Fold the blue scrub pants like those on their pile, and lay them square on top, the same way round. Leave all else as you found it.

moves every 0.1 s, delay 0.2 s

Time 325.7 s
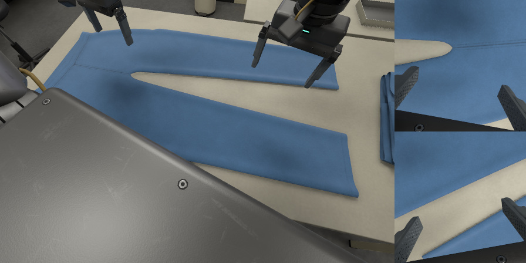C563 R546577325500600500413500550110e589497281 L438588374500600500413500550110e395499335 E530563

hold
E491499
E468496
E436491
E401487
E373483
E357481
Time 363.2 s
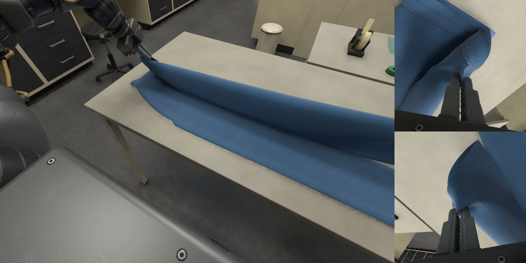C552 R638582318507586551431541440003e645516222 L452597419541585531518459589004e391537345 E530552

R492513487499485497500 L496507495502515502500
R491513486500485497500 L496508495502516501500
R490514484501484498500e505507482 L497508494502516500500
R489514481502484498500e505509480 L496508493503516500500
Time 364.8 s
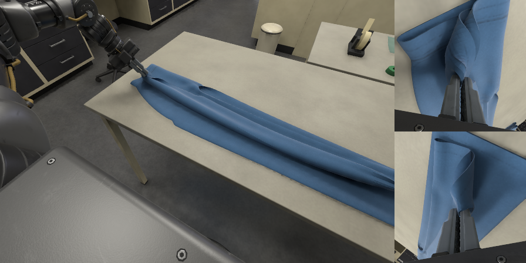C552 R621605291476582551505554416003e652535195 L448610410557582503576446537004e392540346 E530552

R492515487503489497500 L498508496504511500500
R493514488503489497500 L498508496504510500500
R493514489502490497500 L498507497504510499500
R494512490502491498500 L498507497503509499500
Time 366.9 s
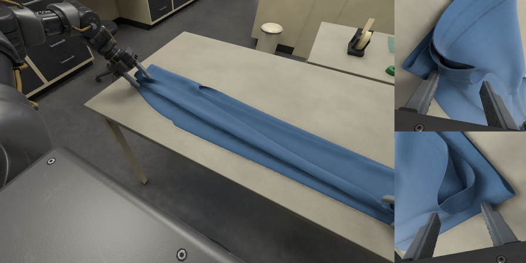C552 R616617280468581549532558425060e652543187 L445617407558581496581442508059e393542347 E530552

R509490494497507501500 L489490505498493502500
R510486492497507501500 L487486506498493502500
R511484491497508501500 L486483506497492502500
R511482492497508501500 L487482507497492503500e503496502
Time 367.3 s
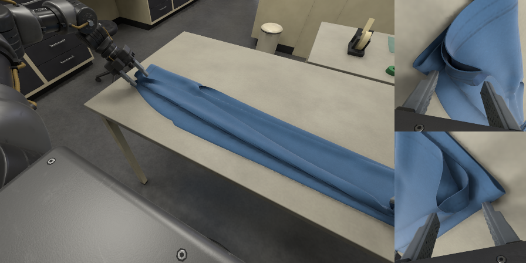C552 R619615278470582549526557422060e651542185 L442615409557582498581444515060e393541347 E530552

R510482493496508501500 L489482506497492503500
R507483495496509501500 L492483504497492502500
R505484497496510501500 L496484502497490502500
R503486498496512502500 L498485500497488503500
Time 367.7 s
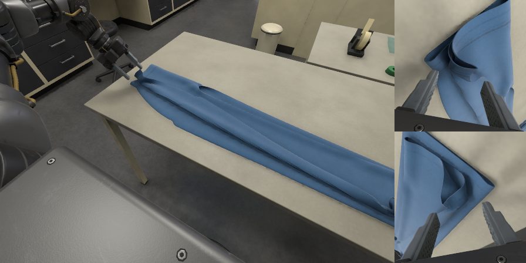C552 R623607275475584548515553416060e650541180 L436607411554584502580448528060e393538347 E530552

R502487499496513502500 L500485499497487503500
R501487500496514501500 L501485500497486503500
R501487500496514501500 L502485499496486503500
R501487500496514501500 L503485499496486503500
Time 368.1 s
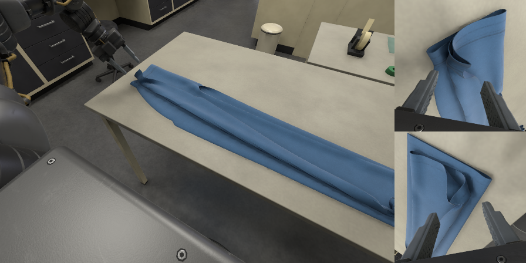C552 R625601274481586548499549413060e650538181 L435601412550586507576452543060e390536344 E530552

R502488500496514502500 L504485497497486502500
R501488500496514502500 L505486497497486502500
R501488500496514502500 L506486496497486503500
R501488500496514501500 L509486496496486503500e501489498
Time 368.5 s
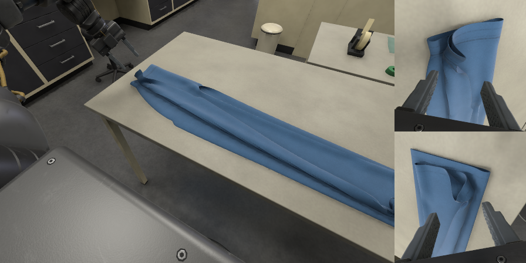C552 R625597274488588546480543412060e650534183 L436595411545588512567457560060e388535342 E530552

R501489500496514501500 L510485494497486503500e500491498
R500491500497511501500 L509488495498489502500e501493499
R500496500498506501500 L504494497499494501500
L501499499499498500500
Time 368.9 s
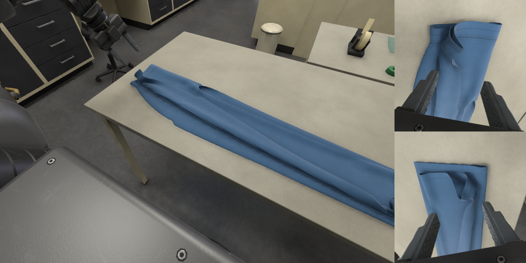C552 R626592274495590543463538415060e649529187 L440590409539591517556462574060e388532342 E530552

hold
R500500500
hold
hold
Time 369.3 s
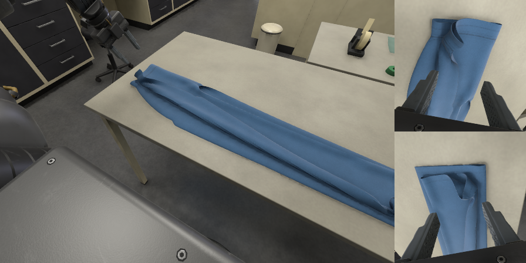C552 R626591274496591542460537416060e649529188 L441589409538591517554463576060e388531342 E530552

Re500495500 L500501500e500498500
R500501500e501493501 Le499496500
Re501492501 Le498494500
Re502492501 Le498492500
Re502491501 Le498491500
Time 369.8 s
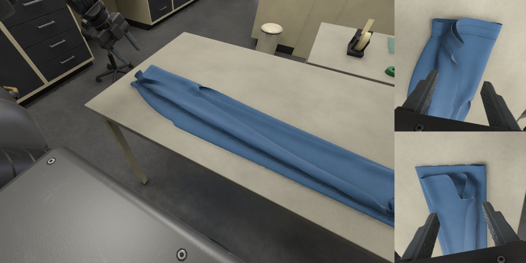C552 R626594274496591542460537416060e650529188 L441591409538591517554463576060e388532342 E530552

Re502489502 Le498489500
Re502489502 Le498489500
Re502488502 Le498487500
Re502487502 Le498486500
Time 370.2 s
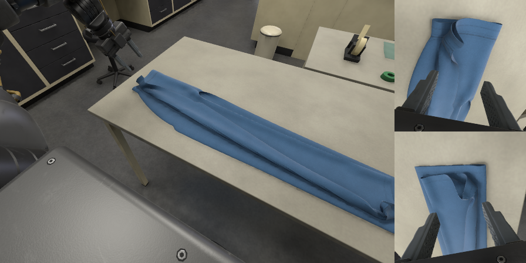C552 R626601274496591542460537416060e651532189 L441598409538591517554463576060e387535342 E530552

Re502486502 Le498485500
Re502486502 Le499485500
R500500500e501487503 Le499486500
Re501488503 Le500487501
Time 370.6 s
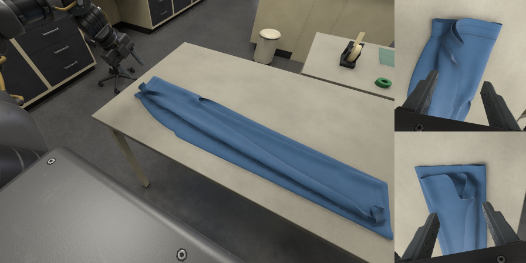C552 R626610274496591542460537416060e651536190 L441608409538591517554463576060e386539342 E530552

Re501488503 Le500487501
R500499500e501488503 L500499500e500487501
Re501490502 Le500489501
Re501492502 Le500491501
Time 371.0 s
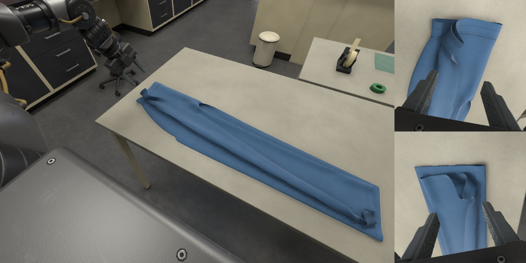C552 R626617274496591542460537416060e652539190 L441614409538591517554463576060e386541342 E530552

L500499500
R500499500e500495501 Le500494500
Re500497500 Le500496500
R500498500
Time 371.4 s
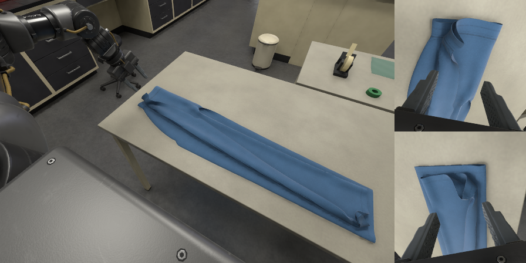C552 R625623274496591542460537416060e652541191 L441621409538591517554463576060e387544342 E530552

hold
hold
hold
L507499496500504502500
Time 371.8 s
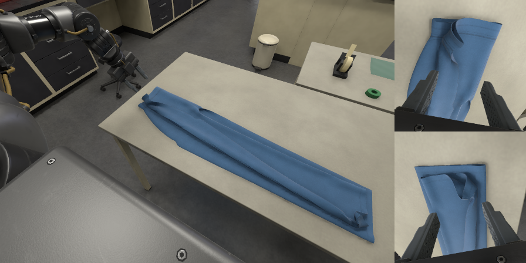C552 R626624274496591542460537416060e652542191 L441621409538591517554463576060e387544343 E530552

L516500493500507503503
L523500490501510504500
L526501490501512504500
L528501489501513505495
L529501488500514506493
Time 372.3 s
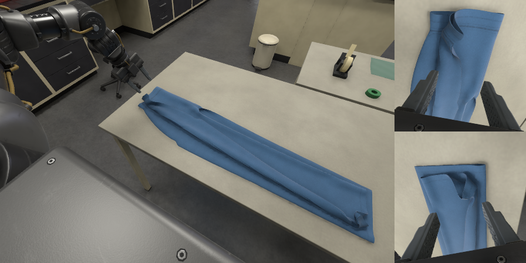C552 R625624274496591542460537416060e652542191 L447621406536592514563465570063e391542345 E530552

L530502487500515506500
L531503487501516506500
L532504487501517506500
L533505487501518507497e532490515
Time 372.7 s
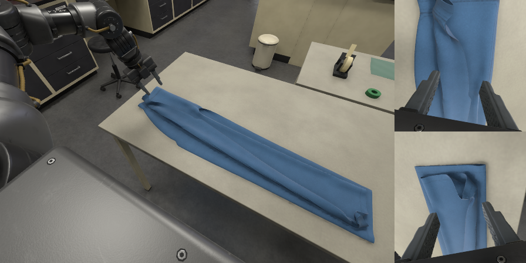C552 R626623274496591542460537416060e652541191 L459622401531595508578470556056e400540351 E530552

L533506487501518507507
L532506488501518507500
L531507488500519508500
L530507488501519508497
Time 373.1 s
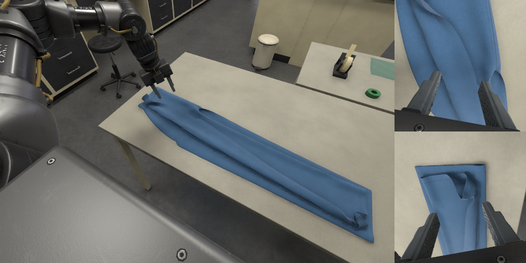C552 R626624274496591542460537416060e652542192 L472625396523597503591478534053e413537357 E530552

L529508489501519508507
L528508489501519507500
L526508490499518506500
L525508490497517505500
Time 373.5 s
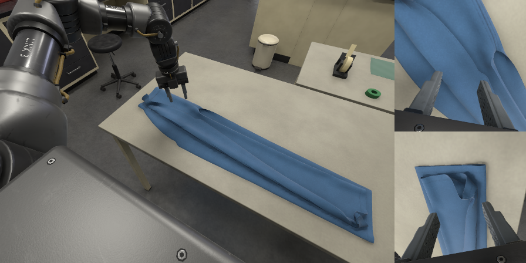C552 R625624274496591542460537416060e652542192 L484628391512599499599488508050e429536361 E530552

L524510491496516504500
L523511491496516504500
L521512492497515504500
L519511493497515503500e536501499
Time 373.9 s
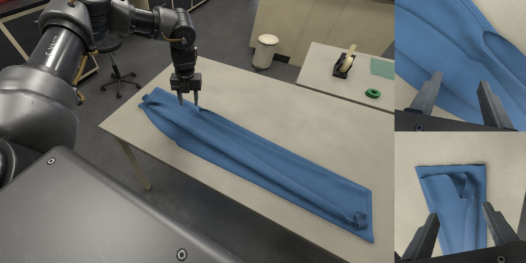C552 R625624274496591542460537416060e652542192 L494631388505600493599494485050e444537363 E530552

L517511494497514503500e533502498
L515511495497513503500e530509498
L513511495497511503500e524516499
L511511496497511503500
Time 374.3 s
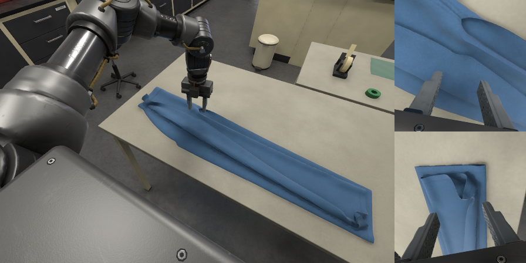C552 R625624274496591542460537416060e652542192 L501636385498599489594498465050e458539362 E530552

L510509497498510502500
L508508497498508502500
L504504498499505501500
L501502499
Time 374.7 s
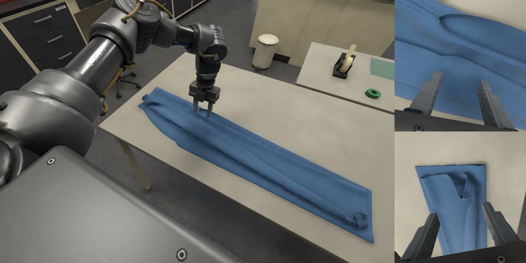C552 R626624274496591542460537416060e652542191 L506640383492599485588500452050e467543361 E530552

hold
hold
L500500500
hold
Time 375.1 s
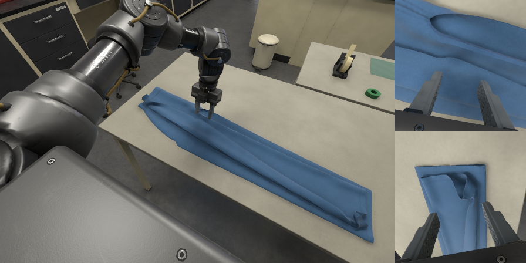C552 R626624274496591542460537416060e652542192 L506641383491598485586500449050e468544361 E530552

L500503499
L499507498
L498511497
L498513497
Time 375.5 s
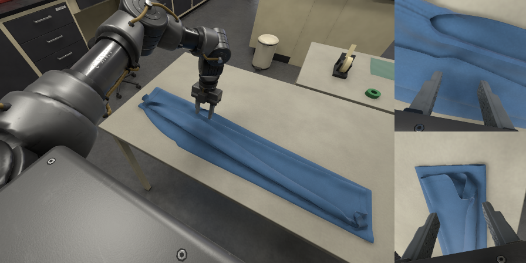C552 R625624274496591542460537416060e652542192 L506642383491598485586500449050e468545361 E530552

L498513497
L497514496
L497513496
L498513497
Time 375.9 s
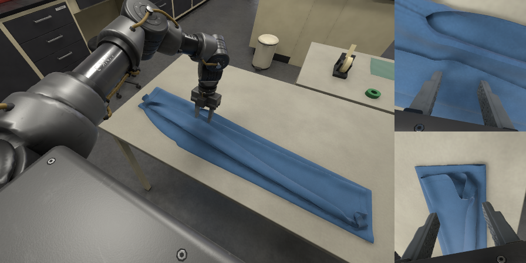C552 R625624274496591542460537416060e652542192 L506647382491598485586500449050e467548361 E530552

L498511498
L498509498
L499505499
hold
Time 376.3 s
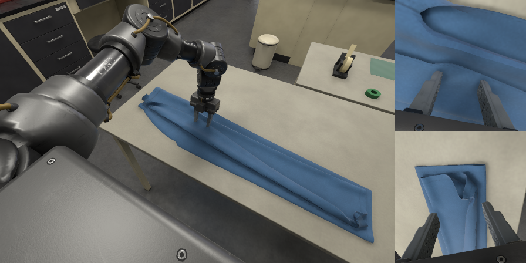C552 R626624274496591542460537416060e652542191 L505652380491598485586500449050e467551361 E530552

hold
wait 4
L500501500
hold
hold
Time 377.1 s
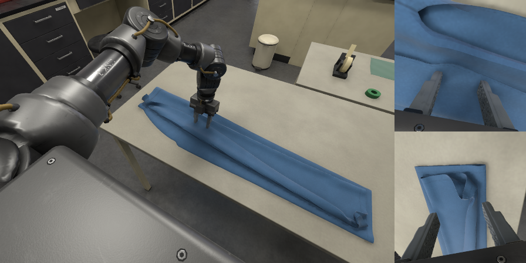C552 R625624274496591542460537416060e652542192 L505653380491599485586500449050e467551361 E530552

L500501499
hold
L500502500
hold
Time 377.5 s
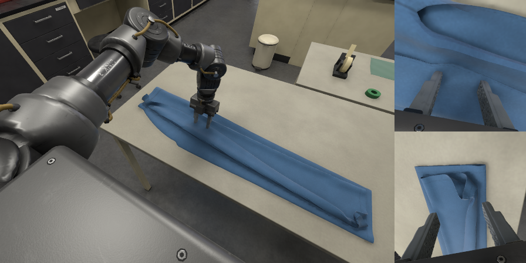C552 R625624274496591542460537416060e652542192 L505653380491599485586500449050e467552361 E530552

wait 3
L500501500
L500501500500499500495
hold
hold
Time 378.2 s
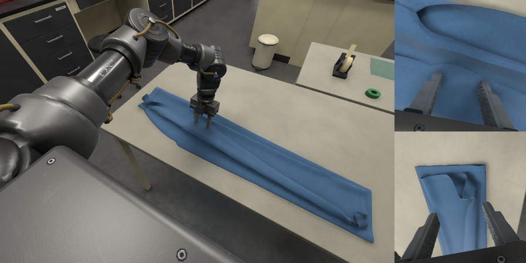C552 R626624274496591542460537416060e652542192 L505654380491598485586500450050e467552361 E530552

hold
hold
L499501500
L499501500500500500495
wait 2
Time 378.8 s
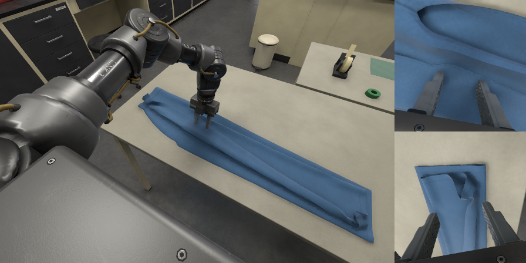C552 R625624274496591542460537416060e652542192 L505654380491599485587500450040e467552361 E530552

hold
L500501500500500500495
hold
hold
hold
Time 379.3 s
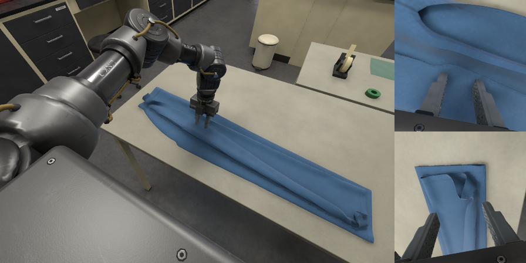C552 R626624274496591542460537416060e652542192 L505654380491599485587500450035e467552361 E530552

L500500499500501500495
hold
L500501500
hold
L500501500499500500494
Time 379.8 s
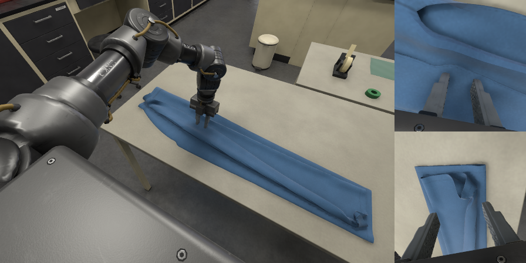C552 R625624274496591542460537416060e652542192 L505654380491599485586500449030e467552361 E530552

hold
hold
hold
L500500500500499500495
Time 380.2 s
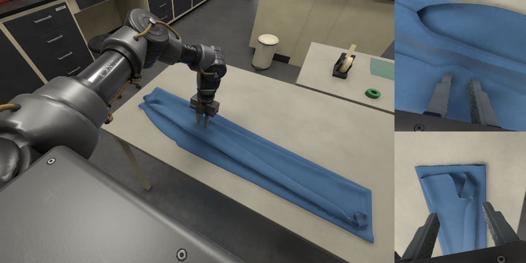C552 R625624274496591542460537416060e652542192 L505654380491598485586500449025e467552361 E530552

hold
L500501500
hold
L499501500500500500495
hold
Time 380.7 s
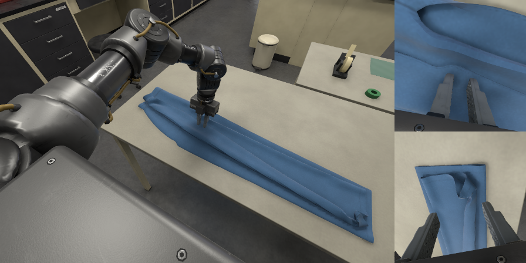C552 R625624274496591542460537416060e652542192 L505654380491598485587500450020e467552361 E530552

hold
hold
L500501500500500500495
hold
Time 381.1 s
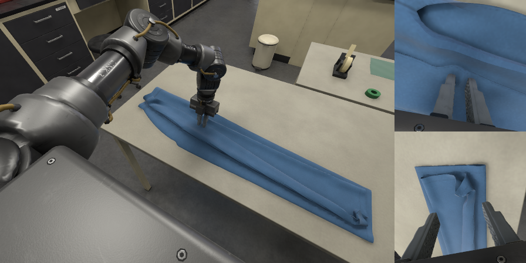C552 R625624274496591542460537416060e652542192 L505654380491598485587500450015e467552361 E530552

L500500500500500500497
hold
L499501500
hold
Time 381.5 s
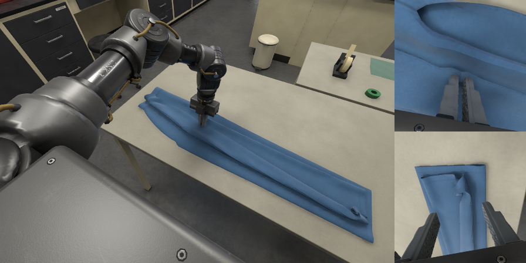C552 R625624274496591542460537416060e652542192 L505654380491598485587500450007e467552361 E530552

L500501500500500500497
hold
L499501501501500501497
L499501501
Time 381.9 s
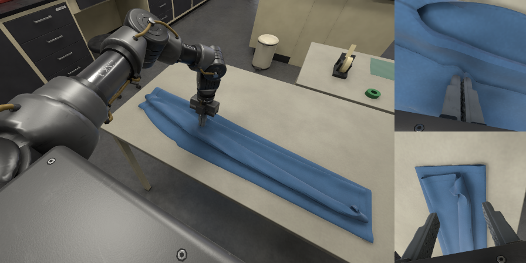C552 R625624274496591542460537416060e652542192 L505654380491598484587500450003e467552361 E530552

L499501501500501500500
hold
L499501500500500500500
hold
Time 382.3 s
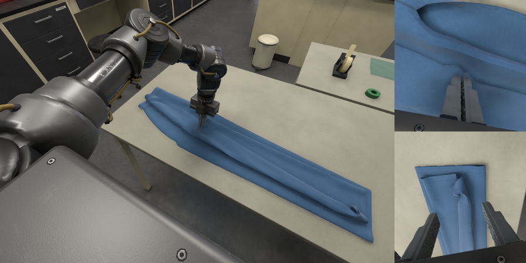C552 R625624274496591542460537416060e652542192 L505654380491598485586500449002e467552361 E530552

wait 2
L499496500502500499500
L498491499504500498500
L498487497505500497500
L497486496506500496500
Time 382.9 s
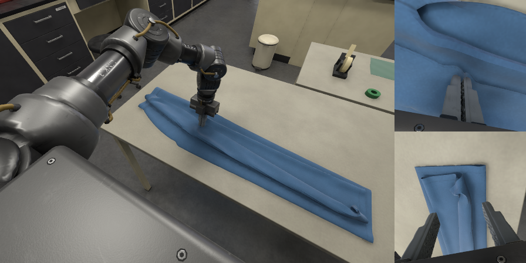C552 R625624274496591542460537416060e652542192 L504653380492599487586500450002e464551362 E530552

L497485495506500496500
L496485494507500496500
L496485494507500495500
L495486493508500495500
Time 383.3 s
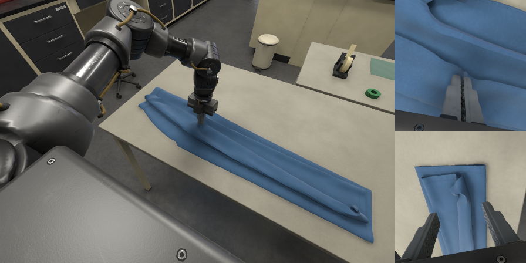C552 R626624274496591542460537416060e652542192 L503647378497600495586500450002e456546363 E530552

L494487492509500495500
L494489489510500494500
L493491488511500493500
L492493486512500493500
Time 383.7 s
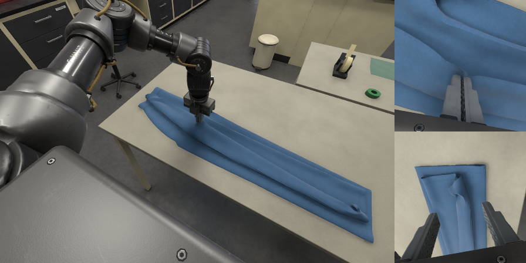C552 R626624274496591542460537416060e652542191 L501642375503600507586501450002e445542363 E530552

L491493485513500493500
L490493483514500492500
L490494482514500492500
L489496482513500492500e488504499
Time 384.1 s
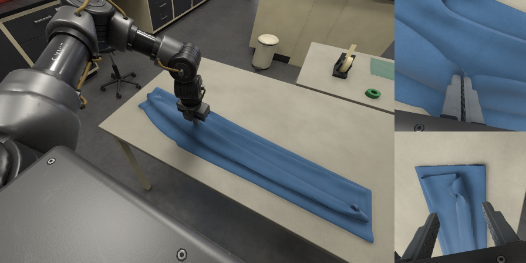C552 R626624274496591542460537416060e652542191 L499639370512597522586500450002e438541363 E530552

L489497483513500492500e493506500
L490499483513500492500e498510501
L490502483513500492500
L490506484513500493500
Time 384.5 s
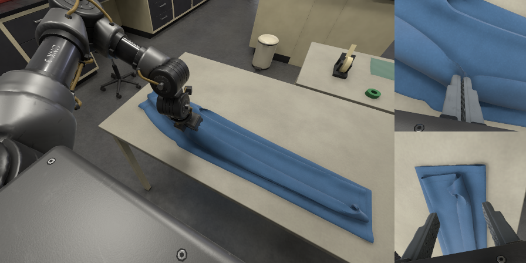C552 R626624274496591542460537416060e652542191 L494637363524588541587500450002e432544362 E530552

L492508486512500494500
L495510486511500494500e558508503
L496511487508501494500e551499501
L497508491507501496500e510496500
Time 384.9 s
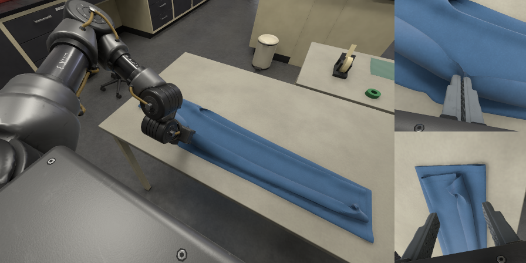C552 R626624274496591542460537416060e653541192 L491639356532577555587500450002e443550364 E530552

L495506496506500497500e475512500
L494503496506500497500e465529499
L494509491506500496500e473546497
L495510491508500495500e485549493
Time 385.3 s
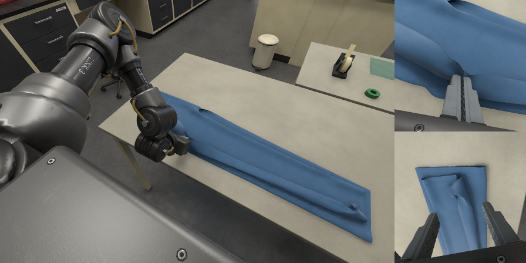C552 R625625274496591542460537416060e651542192 L488643354536570562586501450002e444551364 E530552

L496512490508500495500e493548492
L496512490508500496500e496543492
L496509494506500497500e497529493
hold
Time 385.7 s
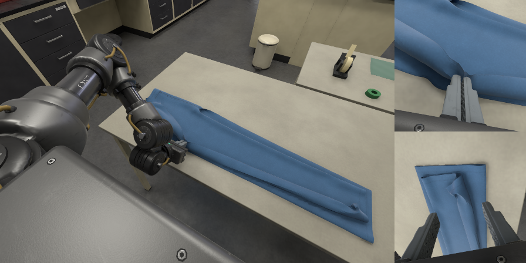C552 R625624274496591542460537416060e652542191 L486647349540561568586500449002e436572361 E530552

hold
hold
hold
hold
